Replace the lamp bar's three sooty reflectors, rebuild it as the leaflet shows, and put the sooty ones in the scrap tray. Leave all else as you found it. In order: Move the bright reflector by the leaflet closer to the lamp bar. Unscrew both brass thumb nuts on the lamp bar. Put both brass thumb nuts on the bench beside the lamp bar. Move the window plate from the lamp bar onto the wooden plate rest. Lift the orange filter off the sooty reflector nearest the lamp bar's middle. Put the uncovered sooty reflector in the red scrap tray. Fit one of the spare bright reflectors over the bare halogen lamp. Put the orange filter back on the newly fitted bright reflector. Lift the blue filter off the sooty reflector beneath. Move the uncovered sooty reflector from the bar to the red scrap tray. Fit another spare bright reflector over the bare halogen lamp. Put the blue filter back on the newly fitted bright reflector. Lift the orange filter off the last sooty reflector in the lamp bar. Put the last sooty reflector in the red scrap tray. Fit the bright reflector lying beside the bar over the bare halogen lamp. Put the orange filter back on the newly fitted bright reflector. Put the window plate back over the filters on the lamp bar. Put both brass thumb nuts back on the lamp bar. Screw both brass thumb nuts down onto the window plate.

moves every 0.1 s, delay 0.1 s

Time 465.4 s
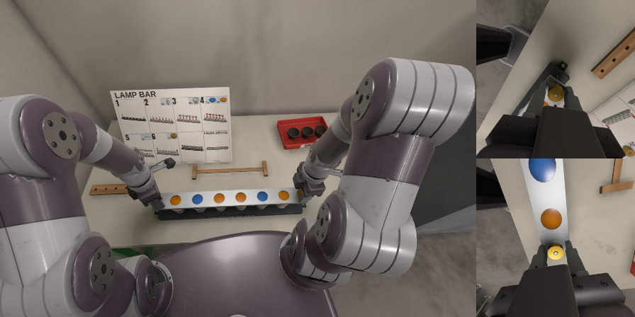C555 R552658325500600500482500598038e546537298 L434658320500600500443501582038e441540288

R500500500501447499500 L500500499500446501500
R500500500501450499500 L500500500500450500500
R500499499500468500500 L500499500501468500500
R500499499500488500500 L500499499
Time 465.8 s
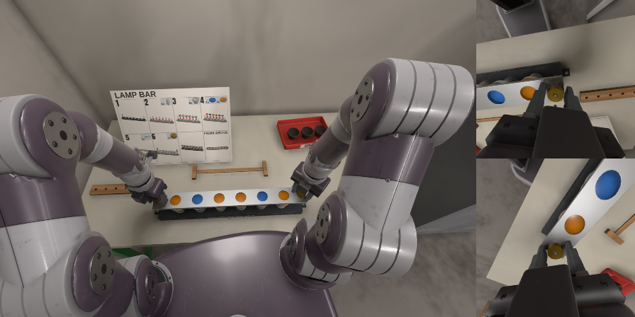C555 R552658325500600500419500559038e546537298 L434658320500600500402500520038e441540288

hold
hold
R500499499500500500462 L500499500500500500462
hold
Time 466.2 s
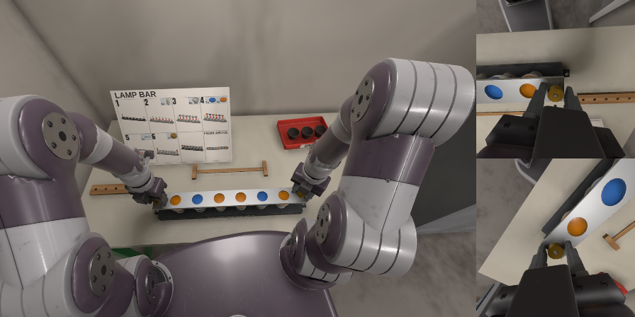C555 R552658325500600500418500557030e546537298 L434658320500600500402500519036e441540287

hold
hold
R500500499500504500500 L500500499500504500500
R500500499500523500500 L500500499500523500500
